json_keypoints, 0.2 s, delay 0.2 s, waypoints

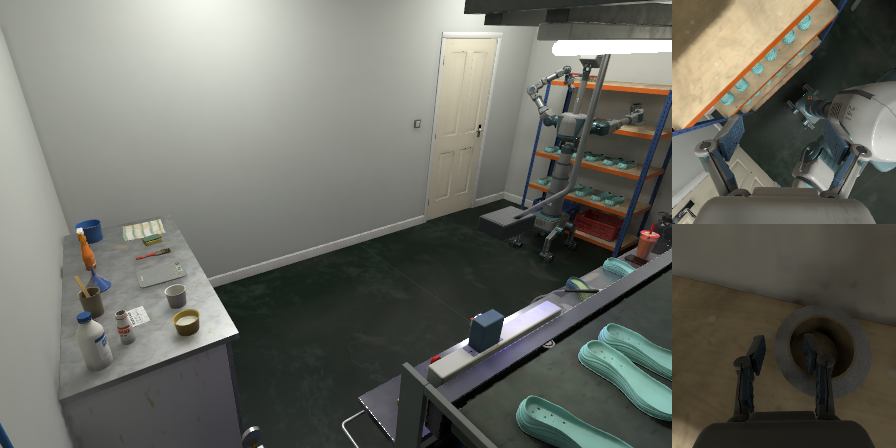R 788 -151 1271, 73 25 -64, 31 -95 -2, 49. L 232 201 1529, 32 -29 -90, -71 -70 -3, 96. Base. Camera -3724 -1816 1972, 49 76 -43, 84 -54 0
{"right": {"points": [701.2, -180.9, 1348.2, 777.8, -118.8, 1271.7, 798.9, -184.0, 1270.6]}, "left": {"points": [193.2, 235.7, 1636.9, 190.6, 160.0, 1527.3, 273.3, 241.3, 1530.6]}, "base": [0.0, 0.0, 0.000]}

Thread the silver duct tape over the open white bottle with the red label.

{"right": {"points": [701.8, -180.3, 1346.6, 784.5, -135.8, 1270.3, 794.0, -164.5, 1269.8]}, "left": {"points": [192.7, 235.3, 1637.1, 190.2, 159.6, 1527.3, 272.9, 240.9, 1530.8]}, "base": [0.0, -0.1, 0.000]}
